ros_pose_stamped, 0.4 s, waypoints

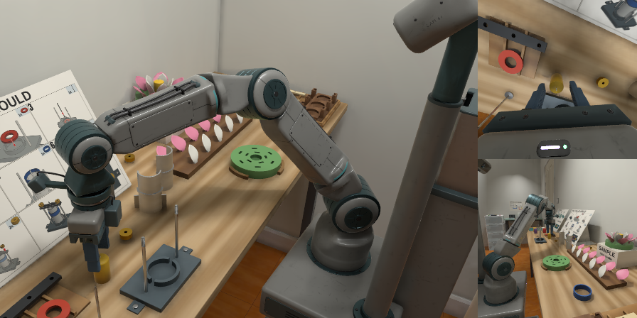R 375 495 61, 0 0 -100, 50 -87 0, 49. Camera -120 901 649, 41 -75 -52, -86 -51 6
pose: {position: {x: 0.3753, y: 0.4953, z: 0.0611}, orientation: {x: 0.966, y: 0.259, z: -0.001, w: 0.001}}
gripper: {position: 0.0486}

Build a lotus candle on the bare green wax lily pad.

pose: {position: {x: 0.3753, y: 0.4953, z: 0.0391}, orientation: {x: 0.967, y: 0.256, z: -0.001, w: 0.001}}
gripper: {position: 0.0456}
